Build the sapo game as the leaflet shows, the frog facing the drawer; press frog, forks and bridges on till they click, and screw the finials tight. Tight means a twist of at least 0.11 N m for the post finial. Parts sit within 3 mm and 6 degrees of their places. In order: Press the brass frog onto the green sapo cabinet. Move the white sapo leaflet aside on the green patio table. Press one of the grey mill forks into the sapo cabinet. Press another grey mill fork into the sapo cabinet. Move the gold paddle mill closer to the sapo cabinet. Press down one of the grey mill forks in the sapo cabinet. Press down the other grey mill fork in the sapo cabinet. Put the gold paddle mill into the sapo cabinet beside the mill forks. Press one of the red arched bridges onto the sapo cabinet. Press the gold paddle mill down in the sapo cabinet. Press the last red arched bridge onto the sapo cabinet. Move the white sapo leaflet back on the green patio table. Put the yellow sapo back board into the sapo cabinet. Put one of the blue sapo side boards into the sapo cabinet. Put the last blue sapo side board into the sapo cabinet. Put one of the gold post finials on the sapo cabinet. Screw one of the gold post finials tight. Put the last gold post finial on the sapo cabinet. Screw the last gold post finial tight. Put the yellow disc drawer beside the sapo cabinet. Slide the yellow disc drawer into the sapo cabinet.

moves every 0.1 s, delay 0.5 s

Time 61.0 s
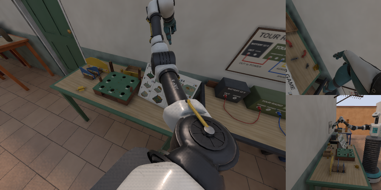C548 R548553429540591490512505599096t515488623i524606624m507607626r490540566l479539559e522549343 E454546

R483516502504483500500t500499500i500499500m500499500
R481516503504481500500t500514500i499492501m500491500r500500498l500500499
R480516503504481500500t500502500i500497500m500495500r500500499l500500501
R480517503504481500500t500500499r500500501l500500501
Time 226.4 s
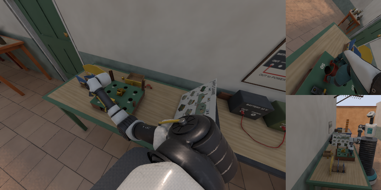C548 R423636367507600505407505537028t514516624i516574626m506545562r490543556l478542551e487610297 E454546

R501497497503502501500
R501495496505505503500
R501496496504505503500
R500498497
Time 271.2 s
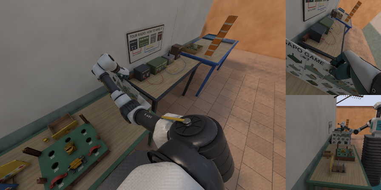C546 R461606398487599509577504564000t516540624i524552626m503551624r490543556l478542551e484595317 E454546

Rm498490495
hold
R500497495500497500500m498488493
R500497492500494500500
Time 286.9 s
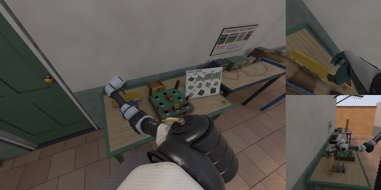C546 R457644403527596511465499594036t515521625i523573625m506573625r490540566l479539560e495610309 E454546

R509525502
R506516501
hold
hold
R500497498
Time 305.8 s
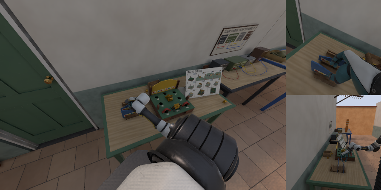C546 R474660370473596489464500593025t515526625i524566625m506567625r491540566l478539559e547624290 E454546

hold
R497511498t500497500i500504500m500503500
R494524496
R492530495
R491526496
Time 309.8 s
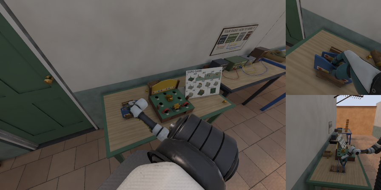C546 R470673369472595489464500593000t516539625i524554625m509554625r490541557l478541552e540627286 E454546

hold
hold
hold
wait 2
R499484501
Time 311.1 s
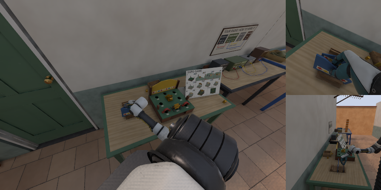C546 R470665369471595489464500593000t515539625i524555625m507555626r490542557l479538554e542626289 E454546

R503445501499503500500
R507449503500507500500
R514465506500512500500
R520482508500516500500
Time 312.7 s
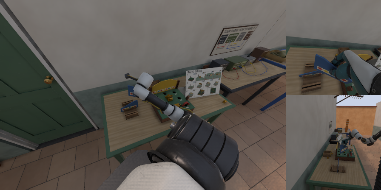C546 R491620380470595507524500597000t515540625i524555625m507555626r490542557l479538554e558610309 E454546

R521498510500519500500
R522498510500519500500
R522499510500519499500
R521499511500519499500
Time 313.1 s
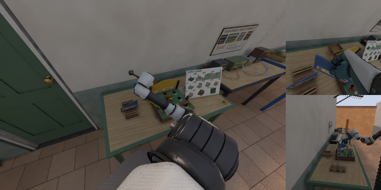C546 R501620385473595514549501587000t515540625i524555625m507555626r490542557l479538554e559608310 E454546

R520498511500519500500
R520498511500519500500
R520498510501518499500
R518501508500517499500
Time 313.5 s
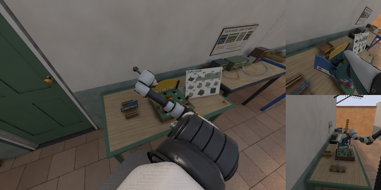C546 R510620390478595521571501571000t515540625i524555625m507555626r490542557l479538554e558607313 E454546

R513508505500512500500
R508515503500507500500
R503512500500503499500
R500504499
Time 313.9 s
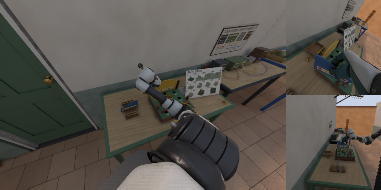C546 R519620395485595526587501549000t515540625i524555625m507555626r490542557l479538554e555606315 E454546

R499498499501500500500
hold
hold
hold
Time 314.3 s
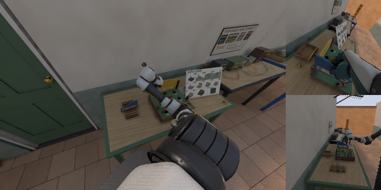C546 R525625397489595528594500535000t515540625i524555625m507555626r490542557l479538554e553607315 E454546

hold
hold
R499498498
hold
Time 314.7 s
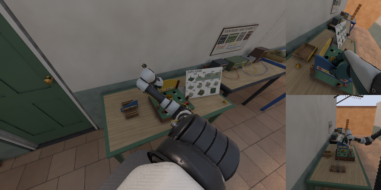C546 R525625397489595529594500535000t515540625i524555625m507555626r490542557l479538554e553607315 E454546

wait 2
R498500499500500499500
R497501499500500497500
R497501499499500496500
R498501499499500496500
R499500499
hold
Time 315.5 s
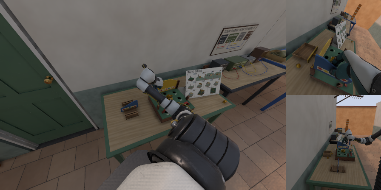C546 R525625397490595529594500535000t515540625i524555625m507555626r490542557l479538554e552608315 E454546

hold
hold
R500501498
R500503498
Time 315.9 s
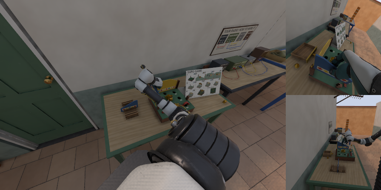C546 R524626397494596527593496535000t515540625i524555625m507555626r490542557l479538554e548610314 E454546

R499504498
R499502499
R499501499
R500500499
R501500500
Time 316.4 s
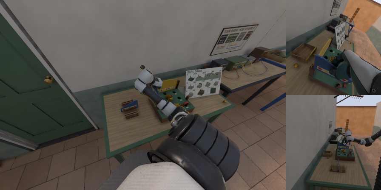C546 R524627397494596527593495535000t515540625i524555625m507555626r490542557l479538554e548610313 E454546

R502499500
R501499499
R500499499
R499500499
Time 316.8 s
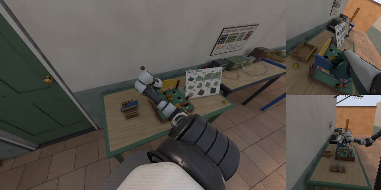C546 R524629397494596527594495535000t515540625i524555625m507555626r490542557l479538554e548611313 E454546

R499500499
hold
hold
R499504499
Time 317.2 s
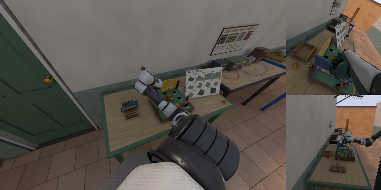C546 R525629397494596527593495535000t515540625i524555625m507555626r490542557l479538554e549611313 E454546

R499511500501501499500
R499516501
R499517501
R499516501501500500500
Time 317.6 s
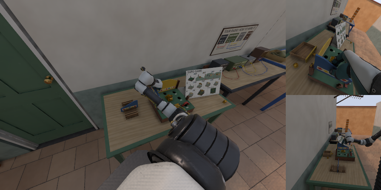C546 R525630397494596528593495535000t515540625i524555625m507555626r490542557l479538554e549611313 E454546

R499514500
R500510500
R500505500
R500501499
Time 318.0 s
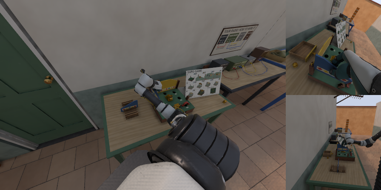C546 R525636398495596528594494534000t515540625i524555625m507555626r490542557l479538554e546613311 E454546

R500499499
hold
hold
hold
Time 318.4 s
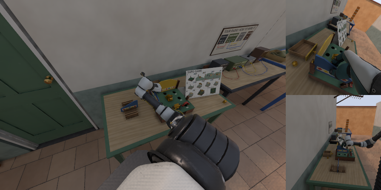C546 R525641398495596529594494534000t515540625i524555625m507555626r490542557l479538554e546615309 E454546

R499500498500502500500
R499501498501503500500
R498502498
R498502499
R499501499
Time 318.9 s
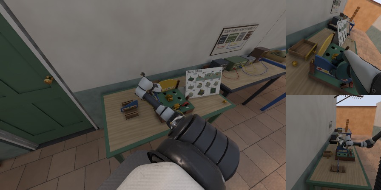C546 R525641398495596529594494534000t515540625i524555625m507555626r490542557l479538554e546615309 E454546

R500500500499500500500
R500500500
R500500500
R500501499
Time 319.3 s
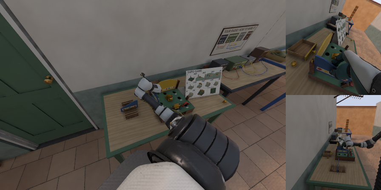C546 R524643398496595530595494532000t515540625i524555625m507555626r490542557l479538554e544615308 E454546

R500501499
R500501499
R500501499
hold
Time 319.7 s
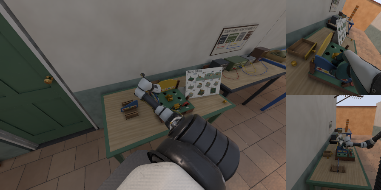C546 R524643398496596529595494532000t515540625i524555625m507555626r490542557l479538554e544615309 E454546

R500500499
hold
hold
hold
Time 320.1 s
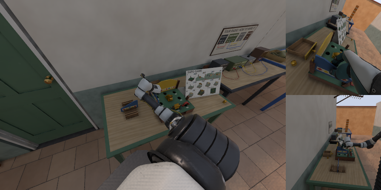C546 R524644398496596529595494532000t515540625i524555625m507555626r490542557l479538554e544616309 E454546

R499504499499501499500
R498510499499501498500
R498514500
R499514499
R499514499
R500514498
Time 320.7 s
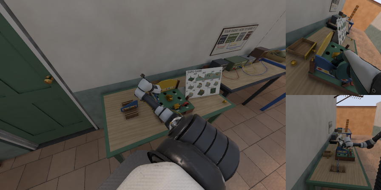C546 R524645398496596528595494532000t515540625i524555625m507555626r490542557l479538554e543616308 E454546

R499511499
R500507499
R499503499
hold
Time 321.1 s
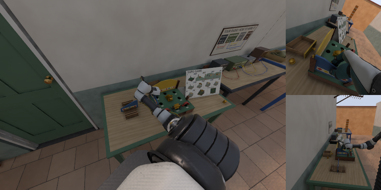C546 R524652398498596528595493531000t515540625i524555625m507555626r490542557l479538554e540618307 E454546

hold
hold
R499498498t502514495i499494498m499494497
R499497497t500499500i500499500m500499500
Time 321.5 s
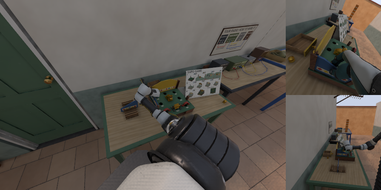C546 R524656398498596528595493531000t515540624i524555625m507555626r490542557l479538554e539618306 E454546

R499496497t500498500i500502500m500502500
Rt500496500i500504500m500504500
R499496498t500490500i500511500m500510499r500499502l500500501
R500494498t500489500i500512500m499511499r500499504l500500503
R502485496t500492500i500506500m499507500
R503473494m499502500r500499506l500500503
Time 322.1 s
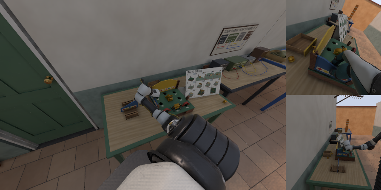C546 R524655397498596528595493531004t515538625i524556626m507557626r490542557l479538554e540618305 E454546

R501458493500499499500m500499500l500501503
R497450494499497499500r500500504l500500501
R488460495498491497500l500501501
R480477495497486495500
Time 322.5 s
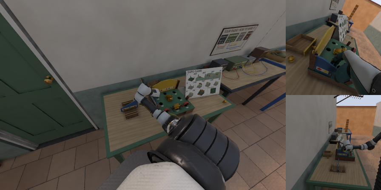C546 R524653397498596528595493531025t515528625i524568625m506568625r490541560l479538557e541618306 E454546

R475491495496483493500
R474496496496481493500
R474499496496481493500
R475499496496482494500
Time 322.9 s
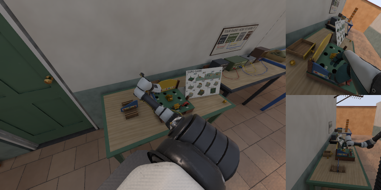C546 R523636395498596527593492537025t515527625i524567625m506567626r491540565l479539559e544615309 E454546

R475500495496482494500
R476499495496482494500
R476499495497482494500
R476499495497482494500
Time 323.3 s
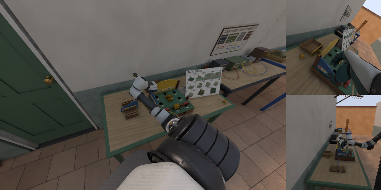C546 R513634393501598521579486559025t515527625i524567625m506567625r490540565l478539559e537618307 E454546

R475499494496482494500
R475498494496482494500
R476498495496482494500
R476499496496482494500
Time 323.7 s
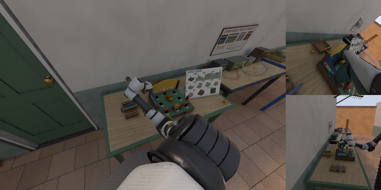C546 R503635391505599516560484578025t515527625i524567625m506567625r490540565l478539559e530621304 E454546

R475499496496482494500
R475499496496482494500
R475498495497481494500
R476498495497482494500
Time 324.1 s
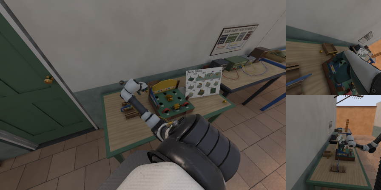C546 R494635389511599512536485592025t515527625i524567625m506567625r490540565l478539559e524622301 E454546

R476498495496482494500
R476499495496482494500
R476500495496482494500
R476503494496482494500
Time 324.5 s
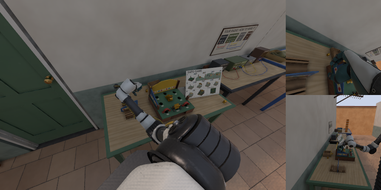C546 R484635388517598510510488599025t515527625i524567625m506567625r490540565l478539559e517622300 E454546

R478515495497484494500
R482529496498486496500
R489542498498492498500
R496547498499497499500
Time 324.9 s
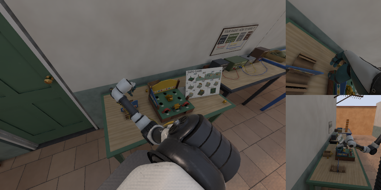C546 R474635387523597510483494598025t515527625i524567625m506567625r490540565l478539559e510621299 E454546

R499544498500499500500
R500533499
R500517499
R500505498
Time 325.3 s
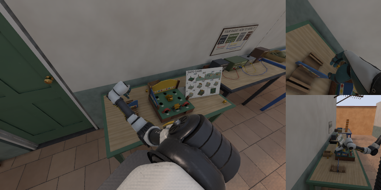C546 R467646386528596511465500594025t515527625i524567625m506567625r490540565l478539559e507622296 E454546

hold
hold
hold
hold
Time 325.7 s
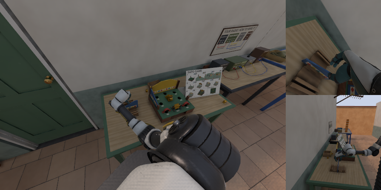C546 R466661386528596510464500593025t515527625i524567625m506567625r490540565l478539559e508623293 E454546

hold
R501498499
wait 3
R504510501500501500500t500497500i500504500m500503500
R508522503
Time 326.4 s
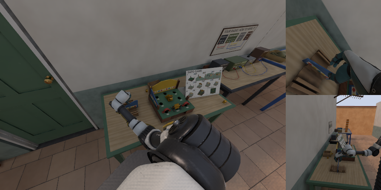C546 R467661386527596511464500593025t515527625i524567625m506567625r490540565l478539559e508624293 E454546

R509529503i500503500m500503500
R507525502
R504514500
R502504499
hold
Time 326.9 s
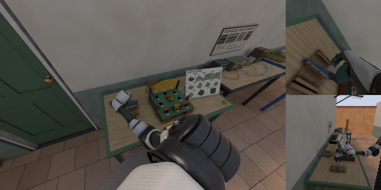C546 R468664386528596510465500593028t515525625i524568625m506568625r490540565l478539559e509624294 E454546

hold
hold
Rt500507500i500494500m500494500
hold
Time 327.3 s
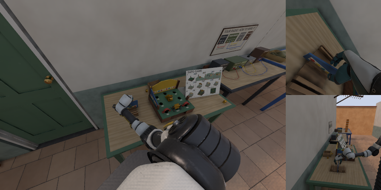C546 R470673387528596510465500594031t515524625i524570625m506570626r490540565l478539559e510624293 E454546

Rt500506500i500494500m500494500
Rt500505500i500494500m500494500
Rt500505500i500494500m500494500
Rt500505500i500494500m500494500
Rt500506500i500494500m500494500
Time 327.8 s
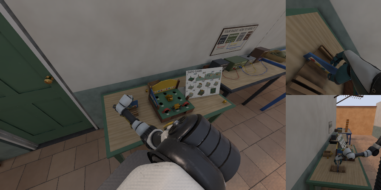C546 R470673387528596510465500594025t515527625i524567626m506567626r490540565l478539559e511624293 E454546

Rt500505500i500494500m500494500
Rt500506500i500494500m500494500
Rt501506498i499497499m500497498
Rt502516494i498494497m499494496r500500498l500500498
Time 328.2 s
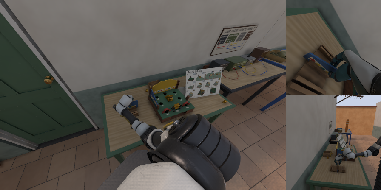C546 R470673387528596510465500594011t515534625i524560626m506560626r490540565l478539559e511624293 E454546

Rt503525488i497490494m499490493r500500497l501500497
Rt503526488i497488494m499488493
Ri497487495m499487494r500500497l501501498
Rr500500497l501500498
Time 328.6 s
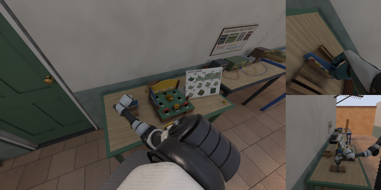C546 R470673387527596510465500594003t515537626i525554626m507554627r490540565l478539559e511624294 E454546

Rl500500498
Rr499500497l500500498
Rl501498499
hold
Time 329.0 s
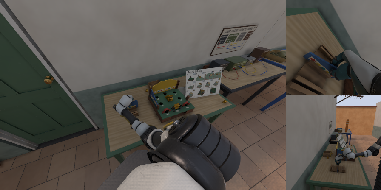C546 R470673387528596510465500594000t515539624i524554625m508554625r491540563l479539557e511624293 E454546

hold
Rr500501499
hold
hold
hold
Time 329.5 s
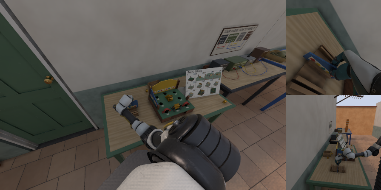C546 R470673387528596510465500594000t515539624i524554626m508554625r490540559l480538554e511624293 E454546

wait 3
R500484498
R500469498500499500500
R502460495500494500500
R505460492499487500500
R506462491498483500500
R505466491498481500500
R506468490498480500500
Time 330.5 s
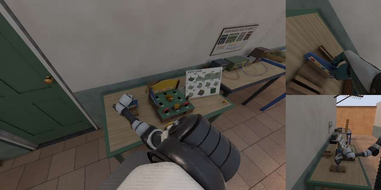C546 R470667387527596511464500593000t515539624i524554626m508554625r490541558l480538554e511624293 E454546

R506468489498480500500
R507468489497480500500
R507467490497480501500
R507468490497481501500
